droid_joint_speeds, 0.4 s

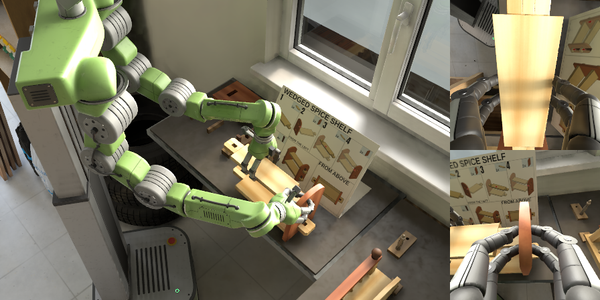R joints 33 -18 64 52 80 -93 54, 587 -294 1017, 67 49 -56, 53 -84 -10, 11, tips 18 -13 145, 18 14 145, -18 14 145, -18 -13 145. L joints -36 20 42 43 50 -136 -61, 503 -99 980, -2 4 -100, 84 54 0, 77, tips 19 47 147, 18 -46 147, -18 -46 146, -18 47 146. Torso joints 811. Base. Camera 245 -1096 2201, 9 67 -74, 98 -17 -3

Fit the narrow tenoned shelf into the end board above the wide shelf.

[0.00, 0.00, 0.00, 0.00, 0.00, 0.00, 0.00, 1.00, 0.000, 0.000, 0.000, 0.000, 0.000, 0.000, 0.000, 0.000, 0.000, 0.000, 0.000, 0.000, -0.02, 0.16, -0.08, -0.14, -0.02, -0.02, 0.03, 0.50, 0.000, 0.000, 0.000, 0.000, 0.000, 0.000, 0.000, 0.000, 0.000, 0.000, 0.000, 0.000, 0.000, 0.000, 0.000, 0.000]
